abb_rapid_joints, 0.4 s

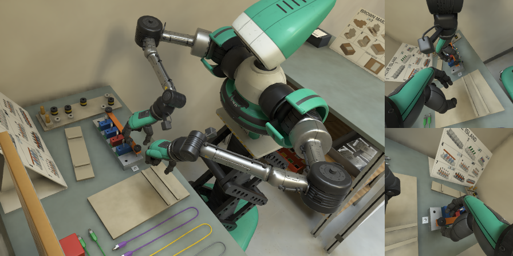R joints 104 34 -102 121 58 -96 116, 450 -74 959, 0 1 -100, 88 -48 0, 35, tips 15 22 124, 24 71 125, 6 71 125, -10 40 66, -21 39 60. L joints 117 57 -109 114 114 -49 -25, 446 93 1012, 1 -1 -100, -28 96 -1, 34, tips 15 -23 124, 23 -71 125, 6 -71 125, -10 -40 66, -21 -39 60. Torso joints 260. Base. Camera 800 638 1801, -46 -57 -68, -85 50 16
T_ROB_R: MoveAbsJ [103.9,34.0,-101.7,120.6,58.4,-95.9,115.8], vmax, fine, tool0;
T_ROB_R: g_MoveTo 34.5;
T_ROB_R: Set_thumb [14.9,21.8,124.3];
T_ROB_R: Set_index [23.7,71.3,125.2];
T_ROB_R: Set_middle [6.1,71.3,125.0];
T_ROB_R: Set_ring [-9.6,40.0,65.7];
T_ROB_R: Set_little [-20.9,39.1,59.6];
T_ROB_L: MoveAbsJ [116.5,56.7,-108.6,114.0,114.0,-48.8,-25.0], vmax, fine, tool0;
T_ROB_L: g_MoveTo 33.5;
T_ROB_L: Set_thumb [15.0,-22.7,124.1];
T_ROB_L: Set_index [23.4,-71.2,125.2];
T_ROB_L: Set_middle [6.2,-71.1,125.2];
T_ROB_L: Set_ring [-9.9,-40.2,66.1];
T_ROB_L: Set_little [-21.0,-39.1,59.8];
Set_torso [259.9];
Set_base [0.0,0.0,0.0];

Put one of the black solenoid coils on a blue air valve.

T_ROB_R: MoveAbsJ [107.2,55.1,-104.5,130.6,54.8,-88.5,102.8], vmax, fine, tool0;
T_ROB_R: g_MoveTo 34.2;
T_ROB_R: Set_thumb [15.1,22.1,124.3];
T_ROB_R: Set_index [23.4,71.2,124.8];
T_ROB_R: Set_middle [6.1,71.2,125.0];
T_ROB_R: Set_little [-20.7,39.1,59.7];
T_ROB_L: MoveAbsJ [116.6,56.8,-108.6,114.1,114.1,-48.9,-25.0], vmax, fine, tool0;
T_ROB_L: Set_thumb [15.1,-22.4,124.1];
T_ROB_L: Set_index [23.4,-70.8,125.1];
T_ROB_L: Set_ring [-10.0,-40.2,65.9];
T_ROB_L: Set_little [-21.6,-39.1,59.2];
Set_base [-0.3,0.1,0.0];
